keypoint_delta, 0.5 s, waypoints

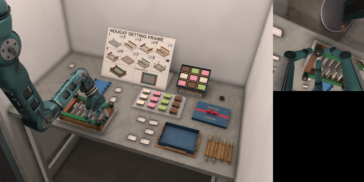R -189 932 932, 0 100 0, -89 0 46, 39, tips 0 -28 152, 24 14 152, -24 14 153. Base. Camera 1012, 0 63 78, 100 0 0

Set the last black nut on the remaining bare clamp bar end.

R596486330504499505498500492t500500500i500500500m500500500 B500500500
